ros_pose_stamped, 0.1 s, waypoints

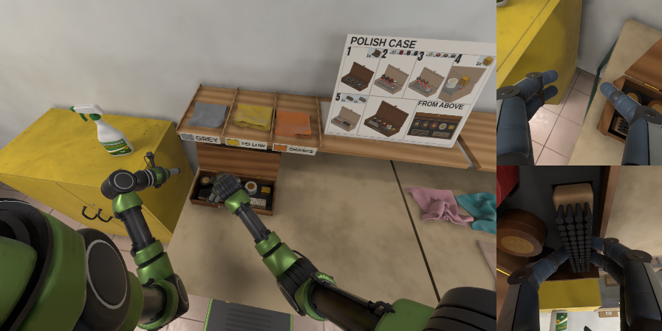R 492 226 859, 0 45 -89, -100 0 0, 24, tips 0 -21 145, 12 20 146, -12 20 146. L 510 411 970, 63 23 -74, 34 -94 0, 56, tips 0 37 145, 12 -36 147, -12 -36 147. Base. Camera 106 13 1631, 59 8 -80, 14 -99 0
right_pose: {position: {x: 0.4921, y: 0.2255, z: 0.8590}, orientation: {x: -0.689, y: 0.688, z: 0.163, w: 0.163}}
right_gripper: {position: 0.0239}
right_thumb: {thumb_x: 0.0000, thumb_y: -0.0211, thumb_z: 0.1453}
right_index: {index_x: 0.0115, index_y: 0.0201, index_z: 0.1463}
right_middle: {middle_x: -0.0115, middle_y: 0.0198, middle_z: 0.1463}
left_pose: {position: {x: 0.5099, y: 0.4114, z: 0.9700}, orientation: {x: -0.919, y: -0.161, z: -0.356, w: 0.061}}
left_gripper: {position: 0.0560}
left_thumb: {thumb_x: 0.0000, thumb_y: 0.0372, thumb_z: 0.1454}
left_index: {index_x: 0.0115, index_y: -0.0356, index_z: 0.1466}
left_middle: {middle_x: -0.0115, middle_y: -0.0363, middle_z: 0.1466}
base: {forward: 0.0000, left: 0.0000, turn_left: 0.000}

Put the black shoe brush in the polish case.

right_pose: {position: {x: 0.4920, y: 0.2256, z: 0.8540}, orientation: {x: -0.688, y: 0.688, z: 0.162, w: 0.163}}
right_gripper: {position: 0.0096}
right_thumb: {thumb_x: 0.0000, thumb_y: -0.0092, thumb_z: 0.1417}
right_index: {index_x: 0.0115, index_y: 0.0103, index_z: 0.1433}
right_middle: {middle_x: -0.0115, middle_y: 0.0095, middle_z: 0.1434}
left_pose: {position: {x: 0.5103, y: 0.4112, z: 0.9694}, orientation: {x: -0.918, y: -0.161, z: -0.357, w: 0.060}}
left_gripper: {position: 0.0556}
left_thumb: {thumb_x: 0.0000, thumb_y: 0.0366, thumb_z: 0.1454}
left_index: {index_x: 0.0115, index_y: -0.0355, index_z: 0.1465}
left_middle: {middle_x: -0.0115, middle_y: -0.0368, middle_z: 0.1464}
base: {forward: 0.0001, left: -0.0001, turn_left: 0.000}
